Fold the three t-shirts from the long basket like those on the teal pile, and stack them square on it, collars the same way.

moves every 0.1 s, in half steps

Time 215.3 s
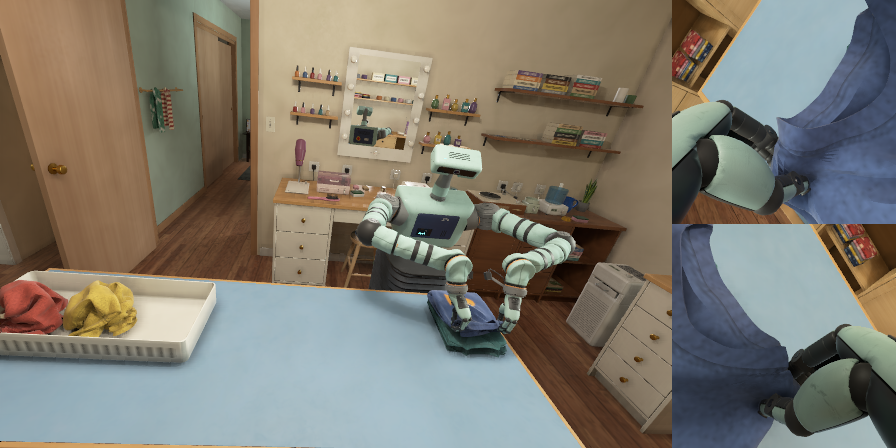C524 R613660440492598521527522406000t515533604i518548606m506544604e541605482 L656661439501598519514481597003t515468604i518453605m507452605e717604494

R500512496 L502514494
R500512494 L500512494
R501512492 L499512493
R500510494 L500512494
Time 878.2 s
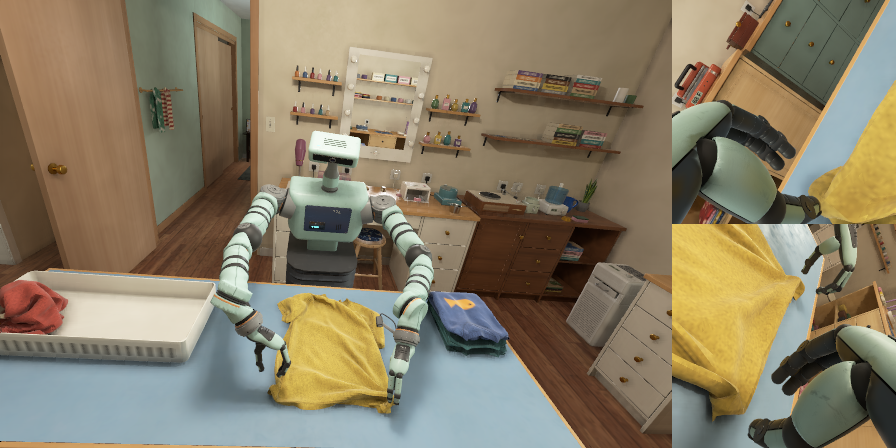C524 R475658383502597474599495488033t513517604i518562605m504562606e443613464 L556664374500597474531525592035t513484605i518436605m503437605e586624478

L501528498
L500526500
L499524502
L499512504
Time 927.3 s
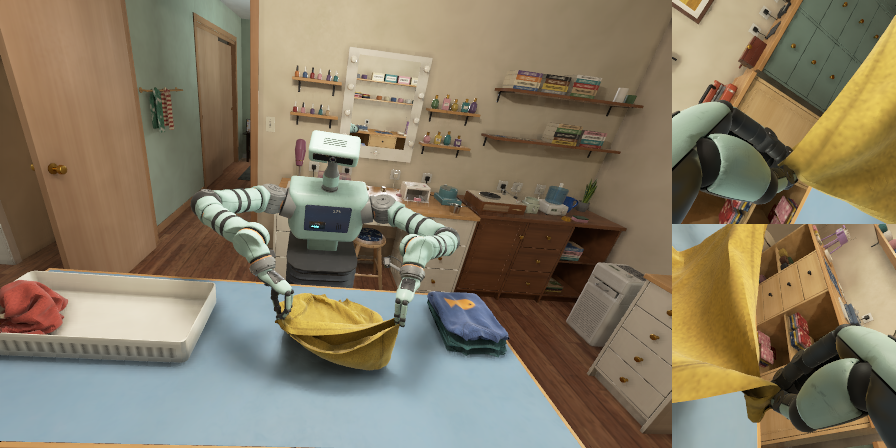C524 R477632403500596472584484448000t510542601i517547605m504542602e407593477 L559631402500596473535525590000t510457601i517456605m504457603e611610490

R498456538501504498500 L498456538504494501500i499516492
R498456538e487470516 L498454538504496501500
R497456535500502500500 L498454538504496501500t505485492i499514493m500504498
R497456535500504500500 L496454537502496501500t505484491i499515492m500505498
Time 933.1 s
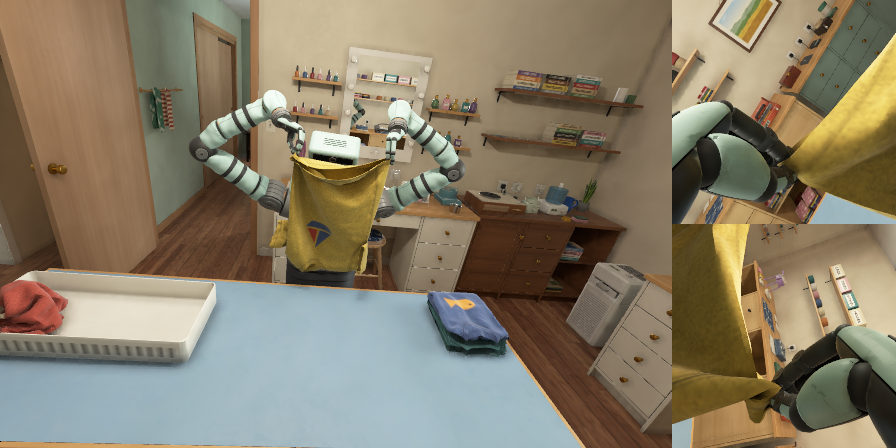C524 R470550491502584446581467451000t510542601i517547605m504542602e391559517 L553548492501594467528531591000t510456601i518456605m504457604e616555528

hold
hold
R502496501 L501498503
R502498501 L502498501
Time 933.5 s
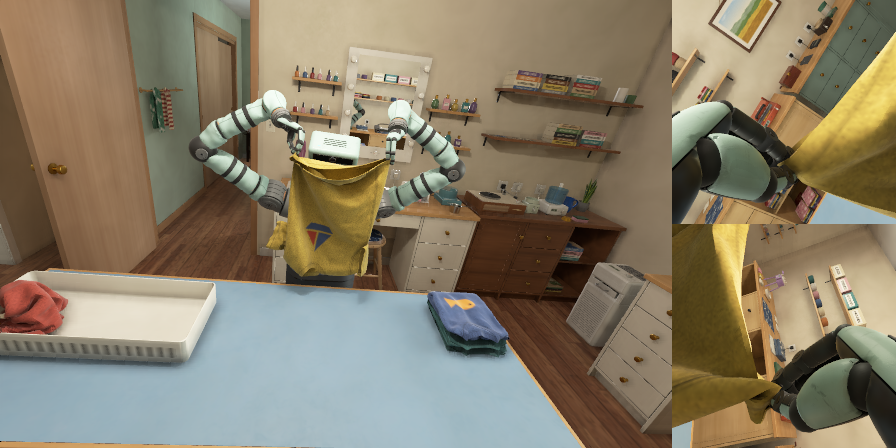C524 R471550491502584446581467451000t510542601i517547605m504542602e391559517 L553548492501594467528531591000t510456601i518456605m504457604e616555528

hold
hold
R499496502
hold
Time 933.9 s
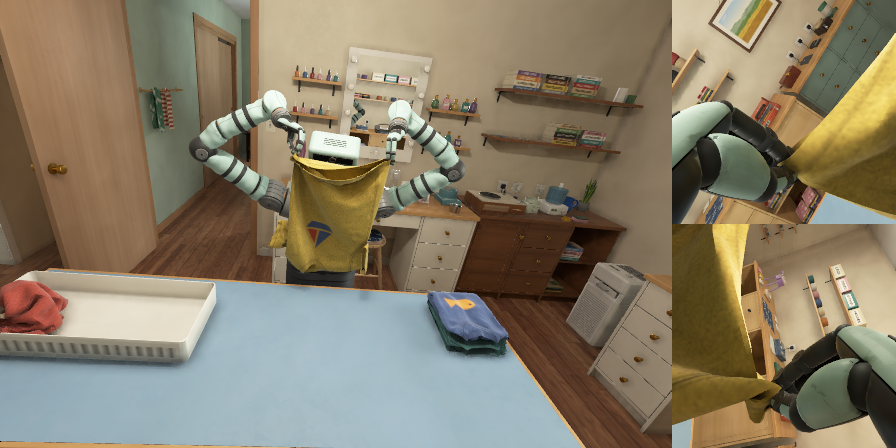C524 R471550490502584446581467451000t510542601i517547605m504542602e391559517 L553548491501594467528531591000t510456601i518456605m504457604e616555528

hold
hold
hold
hold
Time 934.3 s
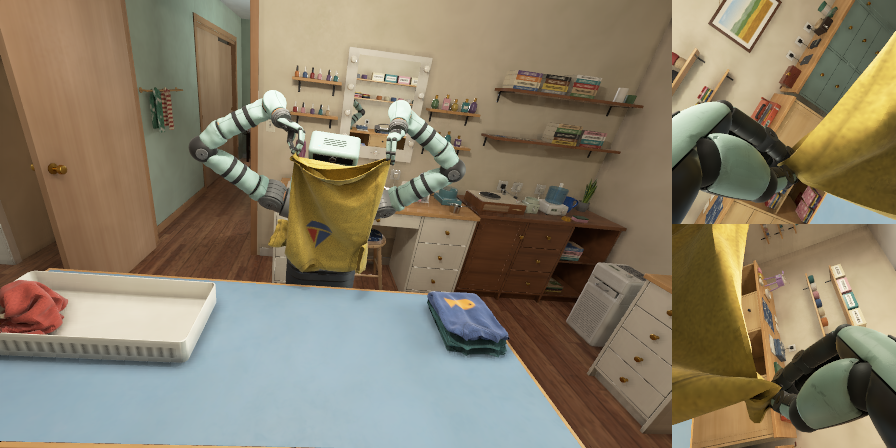C524 R471550490502584446581467451000t510542601i517547605m504542602e391559517 L553548491501594467528531591000t510456601i518456605m504457604e616555528

hold
hold
hold
hold
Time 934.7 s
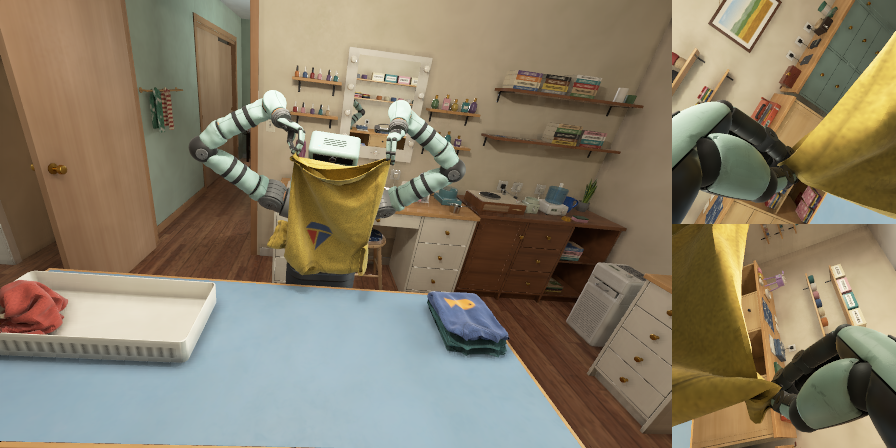C524 R471550490502584446581467451000t510542601i517547605m504542602e391559517 L553548491501594467528531591000t510456601i518456605m504457604e616555528

hold
hold
hold
hold
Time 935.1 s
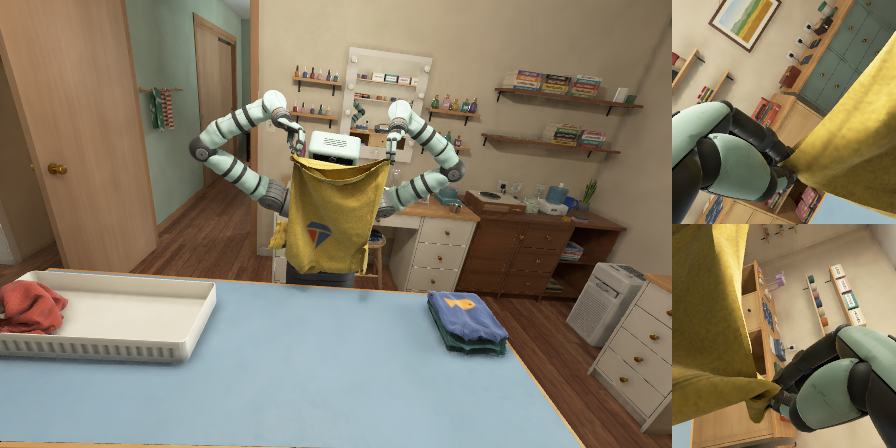C524 R471550490502584446581467451000t510542601i517547605m504542602e391559517 L553548491501594467528531591000t510456601i518456605m504457604e616555528

hold
hold
hold
hold
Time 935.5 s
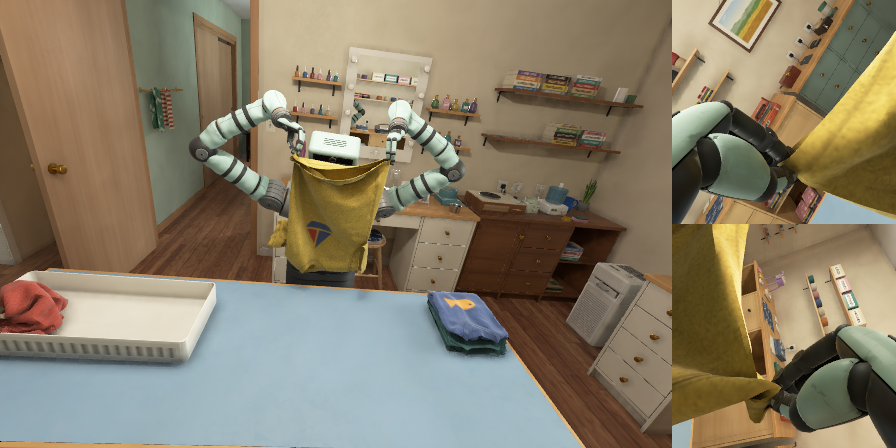C524 R471550490502584446581467451000t510542601i517547605m504542602e391559517 L553548491501594467528531591000t510456601i518456605m504457604e616555528

hold
hold
hold
hold
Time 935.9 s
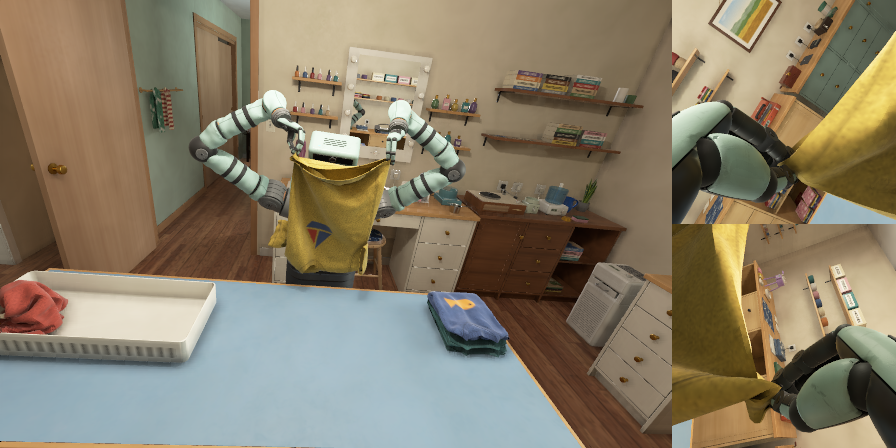C524 R471550490502584446581467451000t510542601i517547605m504542602e391559517 L553548491501594467528531591000t510456601i518456605m504457604e616555528

hold
hold
hold
hold
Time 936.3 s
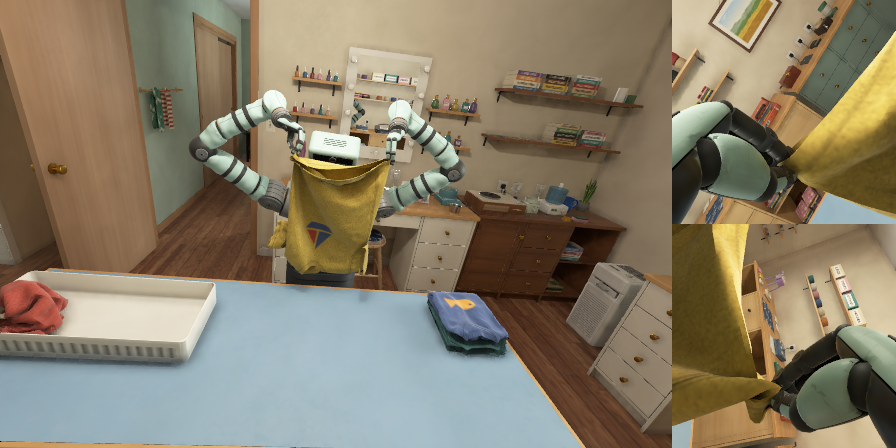C524 R471550490502584446581467451000t510542601i517547605m504542602e391559517 L553548491501594467528531591000t510456601i518456605m504457604e616555528

R499518504504500500500 L501518503504500501500
R497538503508500501500 L503538503508500501500
R495544502508500501500 L505544504508500501500t504495498i499508497m500502500
R495544502508500501500 L505544504508500501500t504492496i499510496m500503499
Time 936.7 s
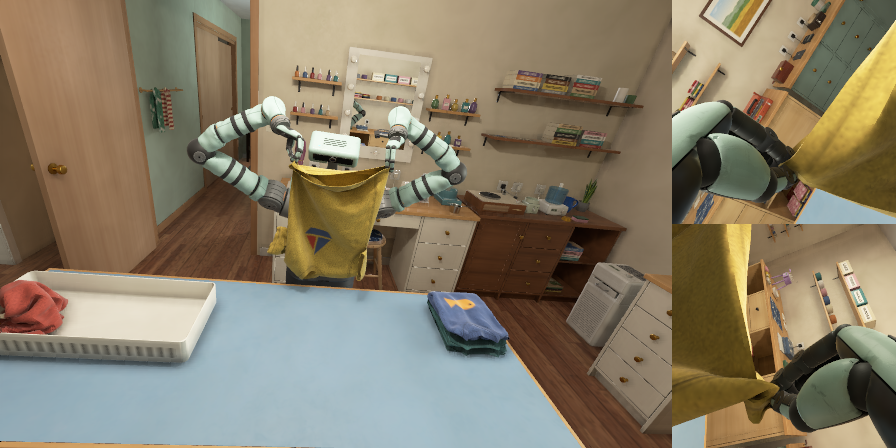C524 R470557491502587450581469450000t510542601i517547605m504542602e389562518 L554556492500596471528528592000t510456601i518456605m503457604e619559528

R495542502508500501500 L505544504511500500500t505490495i499511495m500504498
R496542500511500500500 L506544502511500500500t505487493i498513494m501505498
R499536482 L505536483t505485492i498514493m501505498
R501528460504500501500 L505528461504500500500t505482490i497515492m501506497
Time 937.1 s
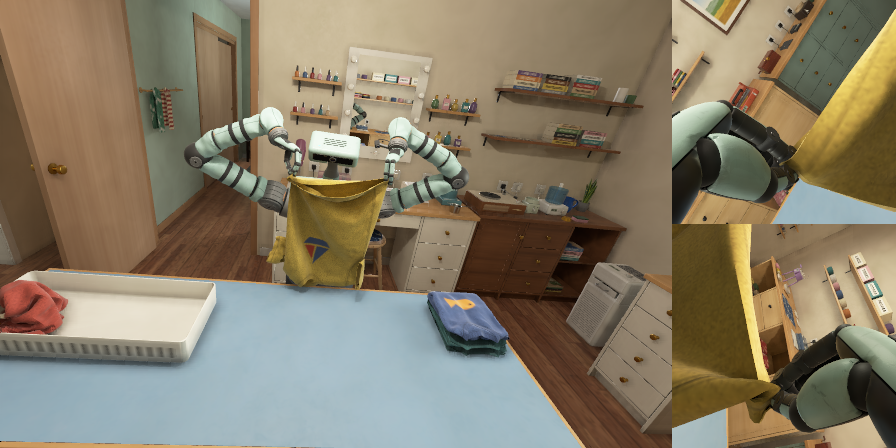C524 R469567489502590456581472448000t510542601i517547605m504542602e386567519 L555566490500597477528522594000t511457601i519457605m504458604e622563529

R505528450504500501500 L505526450t504489495i497510495m500503499
R505528450 L503528450502500501500t504496499i499506498m500501500
R504526452502500501500 L504526452502500501500t504494498i499507497
R503526454503500499500 L503526454502500501500t504496498i500507497
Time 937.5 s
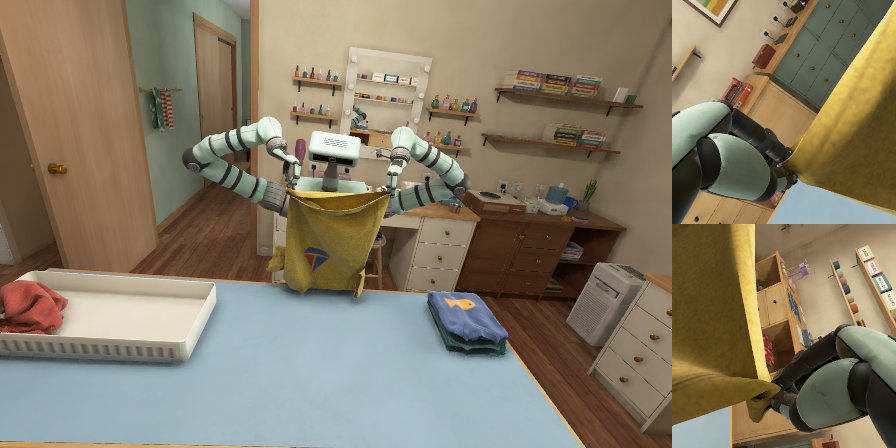C524 R470574477501591458581475447000t510542601i517547605m504542602e386569515 L555573479500598480528519594000t510457602i518456605m504457604e623567524

R503532454503500499500 L503534456t504495498
R503540456502500501500 L503542454t504494498i499508497m500503499
R505544457502500501500 L506546453t504491497i499509496
R505546455 L505546455t505489495i499511495m500504498
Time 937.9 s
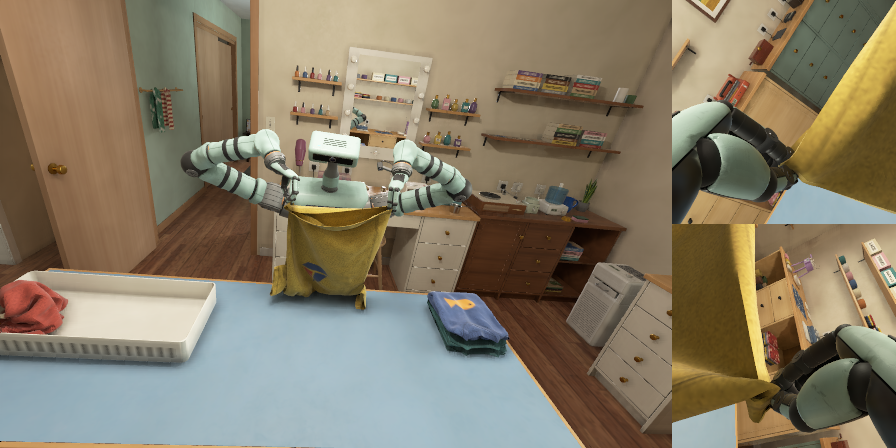C524 R471583467501592461581476447000t510542601i517547605m504542602e386572511 L556582468500598481528518594000t510456602i518456605m503457604e624572520

R503546454502500501500 L503544456t505486493i498513494m501505498
R503544456 L503542456t505484491i498515493m501506497
R503544454503500499500 L503544454t506482490i498517492m501507497
R503544454 L503546454t507484492i501516493m500507497
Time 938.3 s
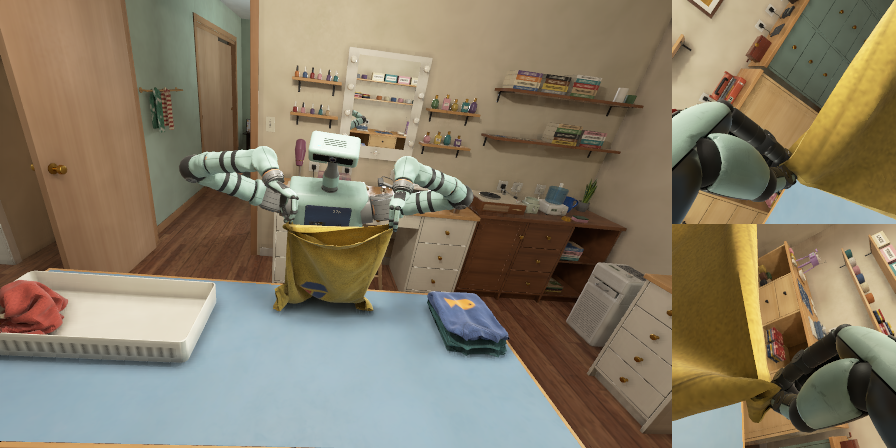C524 R472594456501593463581477447000t510542601i517547605m504542602e387575506 L557593457500598481528518594000t509456602i517456605m504456604e624577516

R503544456502500501500 L503544454t507482489i499517491m500508496
R503546456502502501500 L502544453
R503546456502502501500 L502544453t506481490
R502544453502500501500 L503544454
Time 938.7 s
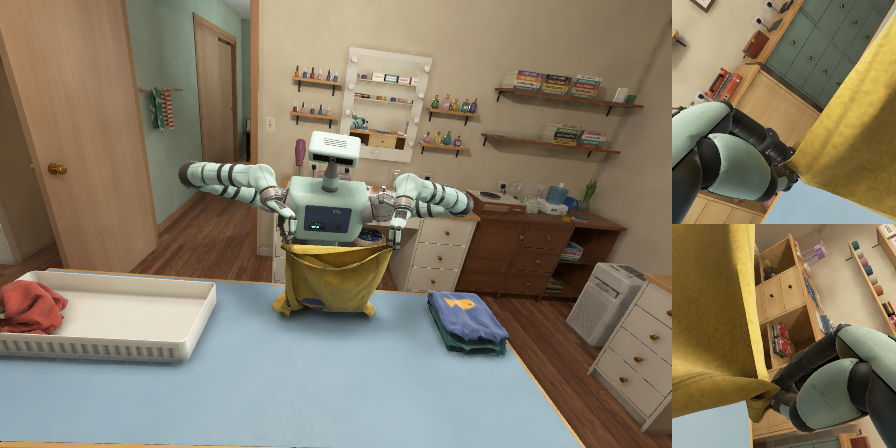C524 R472605445501594465581479446000t510542601i517547605m504542602e388579501 L558604445500598481528518594000t510456601i519458605m502458604e624583510

R503544454503500499500 L505544455i497515492
R503544456503500499500e513516473 L503546456
R503544456 L503546456i497516492e492540471
R505542457500500500500e516520470 L503544456
